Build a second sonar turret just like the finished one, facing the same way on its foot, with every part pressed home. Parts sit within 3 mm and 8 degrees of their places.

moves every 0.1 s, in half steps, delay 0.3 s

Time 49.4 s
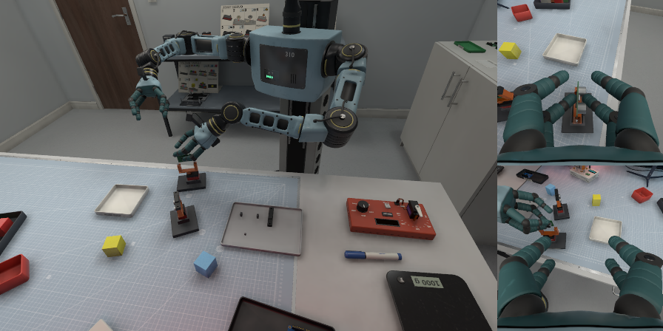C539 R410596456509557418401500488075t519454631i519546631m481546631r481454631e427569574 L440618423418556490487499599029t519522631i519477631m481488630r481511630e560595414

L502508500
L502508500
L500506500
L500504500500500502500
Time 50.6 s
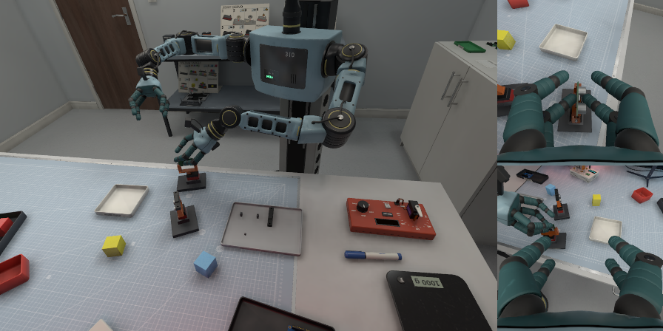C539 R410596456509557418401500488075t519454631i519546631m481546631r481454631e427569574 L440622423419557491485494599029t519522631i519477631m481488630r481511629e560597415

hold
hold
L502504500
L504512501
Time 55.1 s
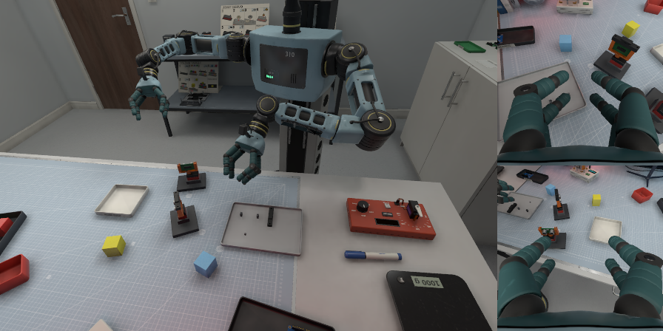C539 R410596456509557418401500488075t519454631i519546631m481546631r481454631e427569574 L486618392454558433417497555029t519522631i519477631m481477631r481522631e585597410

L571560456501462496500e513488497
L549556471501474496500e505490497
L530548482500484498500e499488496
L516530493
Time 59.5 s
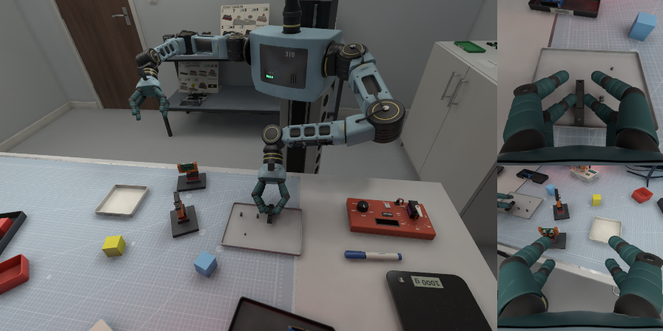C539 R410596456509557418401500488075t519454631i519546631m481546631r481454631e427569574 L509639377488560421401500515029t519522631i519477631m481488630r481511629e589588407

L420430551500546500500
L415444554500548500500
L416456552500550502500
L416464552500550502500
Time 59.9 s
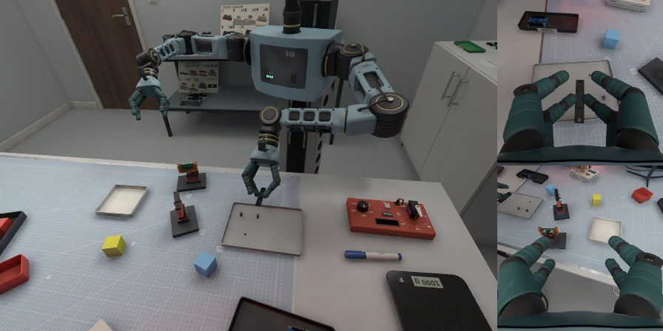C539 R410596456509557418401500488075t519454631i519546631m481546631r481454631e427569574 L501623382476561424405500530029t519522631i519477631m481488630r481511629e588582406

L416470552500550502500
L415476554500550502500
L415482554500550502500
L415486554500552502500
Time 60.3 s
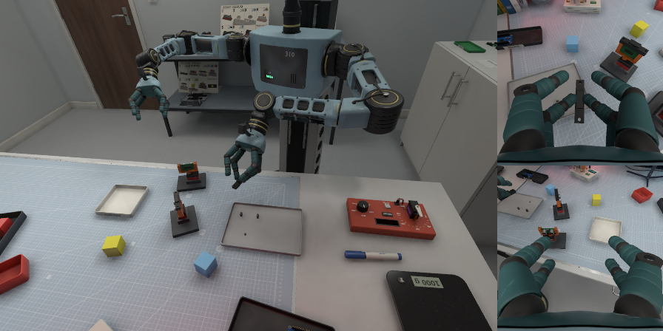C539 R410596456509557418401500488075t519454631i519546631m481546631r481454631e427569574 L486615391457561433416500555029t519522631i519477631m481488630r481511629e583579405

L416490552502552502500e465488503
L416494552502552502500
L415496554502550502500
L415502554500550502500
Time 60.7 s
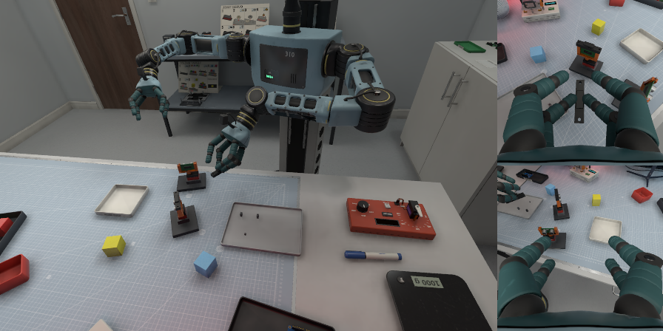C539 R410596456509557418401500488075t519454631i519546631m481546631r481454631e427569574 L471612400440561448435501576029t519522631i519477631m481488630r481511629e577578405

L417506554500550502500
L420514551500548502500
L427520546502544502500
L444526535502534502500
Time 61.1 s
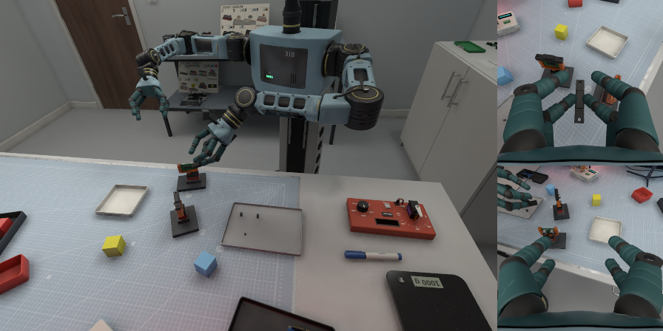C539 R410596456509557418401500488075t519454631i519546631m481546631r481454631e427569574 L456611409428561467458500591029t519522631i519477631m481488630r481511629e570577406

L463528523500524502500
L481522512500514500500
hold
hold
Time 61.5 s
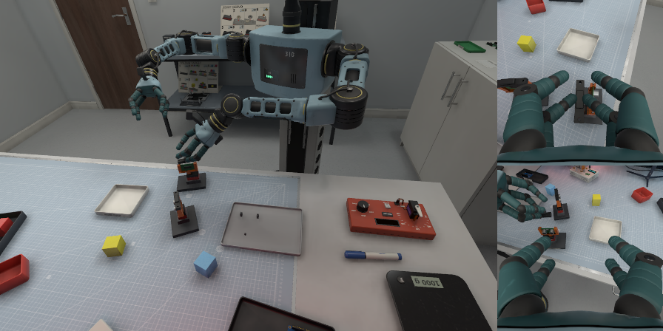C539 R410596456509557418401500488075t519454631i519546631m481546631r481454631e427569574 L443614417422561486482500598029t519522631i519477631m481488630r481511629e562577409

hold
hold
L502500511500498502500
L500502518
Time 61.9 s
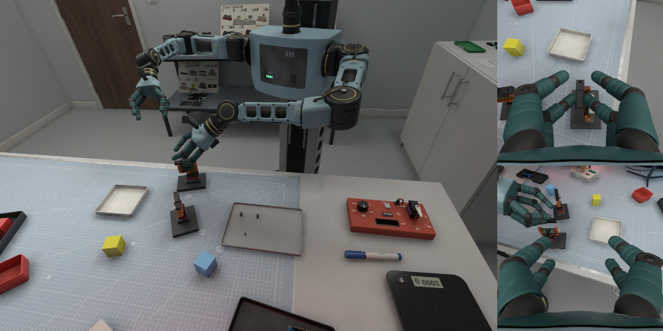C539 R410596456509557418401500488075t519454631i519546631m481546631r481454631e427569574 L441617418421561491488500599029t519522631i519477631m481488630r481511629e560578409

L501506523499498504500
L500506520
L501508515500498502500
L502508509
L504508503
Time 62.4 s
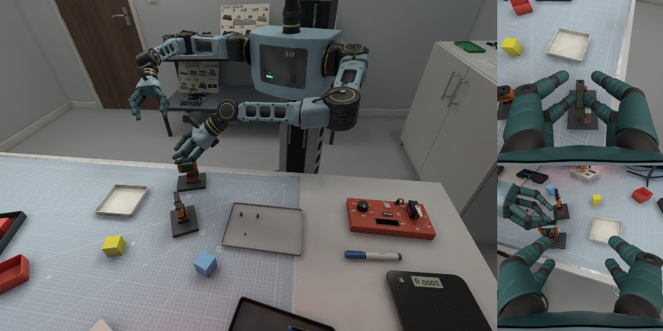C539 R410596456509557418401500488075t519454631i519546631m481546631r481454631e427569574 L440618420421560490487500599029t519522631i519477631m481488630r481511629e559579410

L504506501
L502506500
L502506500
hold
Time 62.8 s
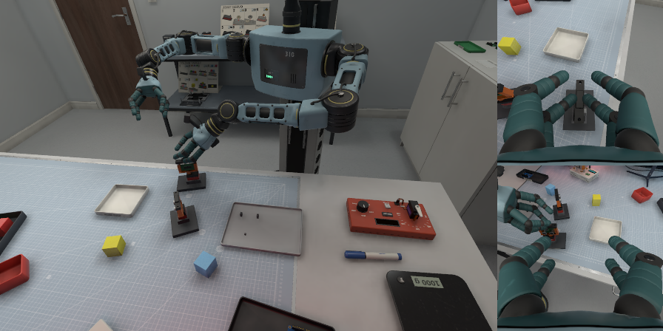C539 R410596456509557418401500488075t519454631i519546631m481546631r481454631e427569574 L440619422420559489486500599029t519522631i519477631m481488630r481511629e559580410

hold
hold
L502506500
L502514500
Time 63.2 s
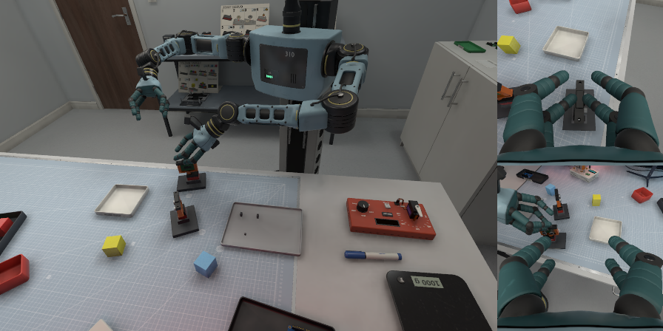C539 R410596456509557418401500488075t519454631i519546631m481546631r481454631e427569574 L440620422420559489486500599029t519522631i519477631m481488630r481511629e559581410

L502520500
L502524500
L502524500
L502524500
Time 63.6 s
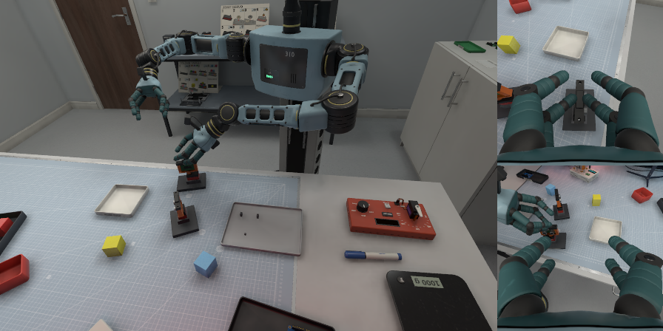C539 R410596456509557418401500488075t519454631i519546631m481546631r481454631e427569574 L440621422420559489486500599029t519522631i519477631m481488630r481511629e559581410

hold
hold
L502508500
L502498500
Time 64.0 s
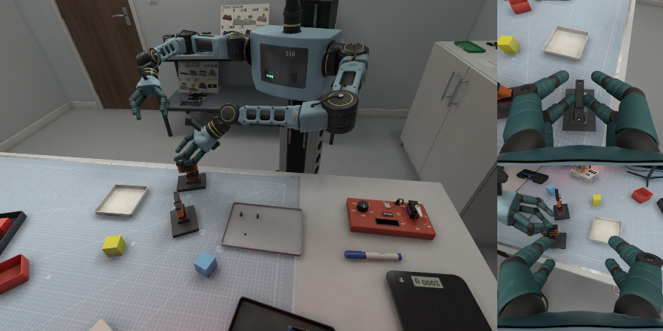C539 R410596456509557418401499488075t519454631i519546631m481546631r481454631e427569574 L440621422420559489487501599029t519522631i519477631m481487629r481510629e558582411

L502494500
L502490500
hold
hold
hold
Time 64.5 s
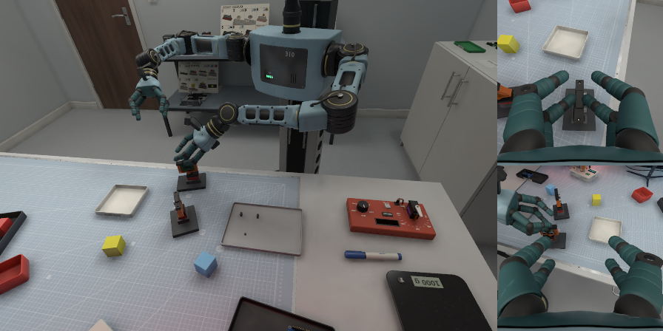C539 R410597456509557418401500488075t519454631i519546631m481546631r481454631e427569574 L440621422420560489486500599029t519522631i519477631m481488629r481510629e558581410

hold
Lt500499500i500501499m500497499r500504499
Li500501500m500492499r500507499
Lm500493498r500507498
Li500501500m500492499r500508499
Lm500495501r500507501
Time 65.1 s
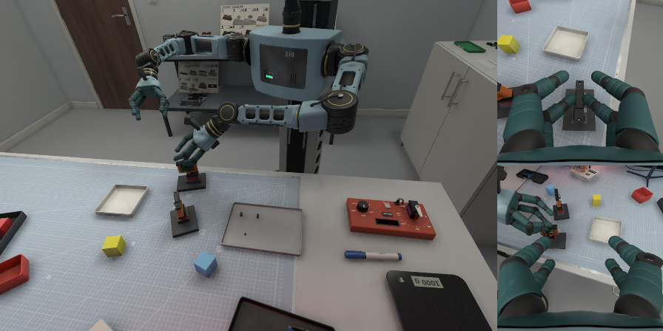C539 R410596456509557418401500488075t519454631i519546631m481546631r481454631e427569574 L440620422420559489486500599028t519522631i519478631m481487630r481511629e559581410

Lm500498502r500504502
Lr500502503
Lm500501502
hold
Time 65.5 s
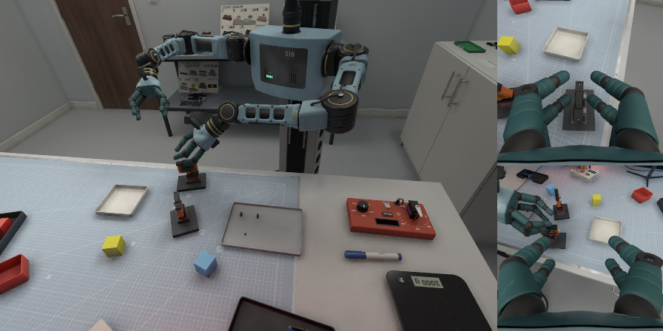C539 R410596456509557418401500488075t519454631i519546631m481546631r481454631e427569574 L440620422420559489486500599027t519521631i519479631m481479628r481519628e559581410

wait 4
L504498499
hold
hold
hold
L504484501t500506500i500494500m500493500r500506500
L506466501t500518500i500482500m500481500r500518500
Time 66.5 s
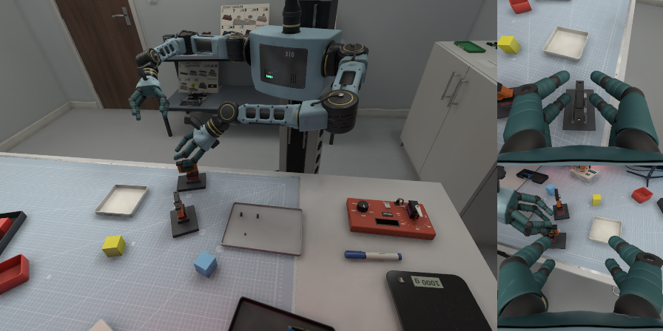C539 R410596456509557418401500488075t519454631i519546631m481546631r481454631e427569574 L440620422420559489486500599026t519521631i519479631m481479631r481521631e559581410

L514444503t500518500i500481500m500481500r500518500
L524428503r500514500
L543416507e532454484
L560412508t500502500e549450480
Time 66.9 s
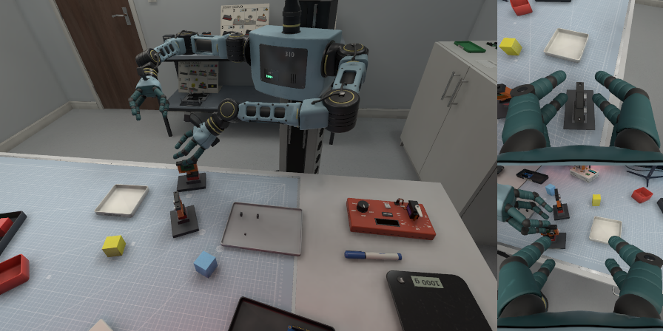C539 R410596456509557418401500488075t519454631i519546631m481546631r481454631e427569574 L441617422420559489486500599045t519531631i519470631m481470631r481530631e559580410

L571422511i500499500
L573438511
L563456509
L552470507
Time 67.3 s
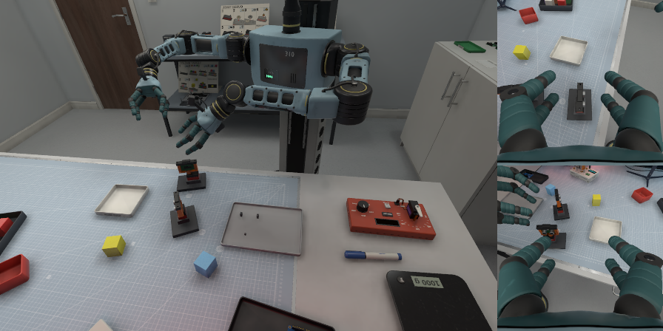C539 R410596456509557418401500488075t519454631i519546631m481546631r481454631e427569574 L447604423420559489486500599064t519540631i519460631m481460631r481540631e564573408

L534484505
hold
hold
hold
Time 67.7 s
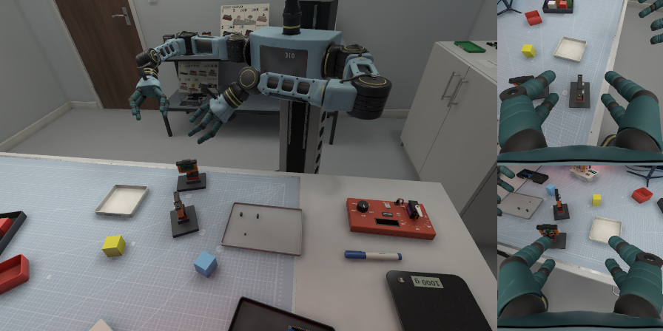C539 R410596456509557418401500488075t519454631i519546631m481546631r481454631e427570574 L457597424420559489486500599065t519540631i519460631m481460631r481540631e573569405

hold
hold
hold
hold
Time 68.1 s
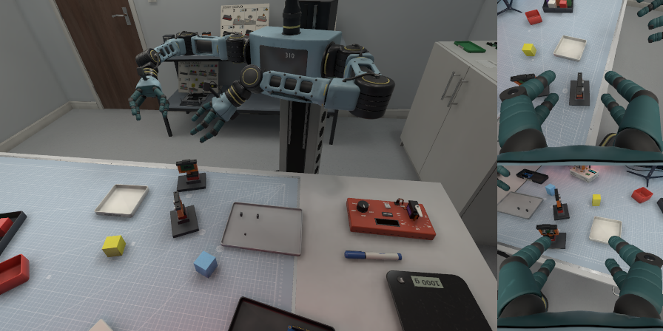C539 R410596456509557418401500488075t519454631i519546631m481546631r481454631e427570574 L458596425420559489486500599065t519540631i519460631m481460631r481540631e574569405

hold
hold
hold
hold
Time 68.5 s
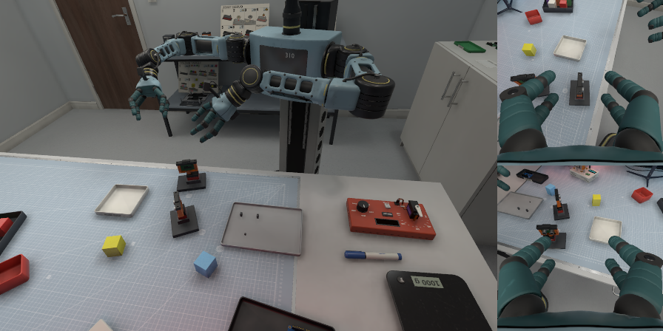C539 R410596456509557418401500488075t519454631i519546631m481546631r481454631e427570574 L458596425420559489486500599065t519540631i519460631m481460631r481540631e574569405

done
